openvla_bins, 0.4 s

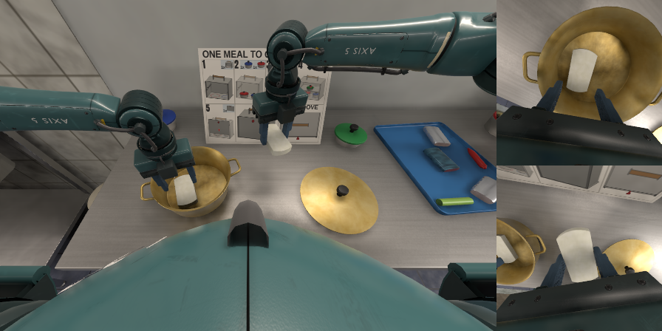R 69 -76 470, 1 62 79, 94 -28 21, 52. L -179 42 466, 0 62 79, 94 -27 22, 62. Base. Head 0 52. Camera 476, 0 -62 -79

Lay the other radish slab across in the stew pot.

114 133 126 128 128 128 108 107 105 89 129 125 124 255 128 128 128 128 128
